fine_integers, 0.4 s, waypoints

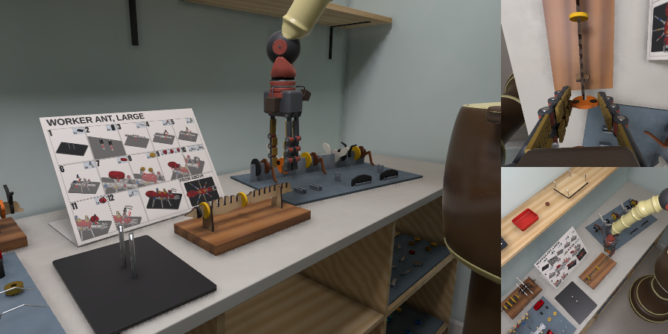R 387 434 143, 0 -1 -100, 94 34 0, 46. Base. Camera -431 849 338, 90 -36 -23, -37 -93 0
38721,43422,14291,17979,25681,-56,4578,0,0,0

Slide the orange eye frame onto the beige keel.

38276,44462,12691,17989,25695,-8,4203,31,-44,-2
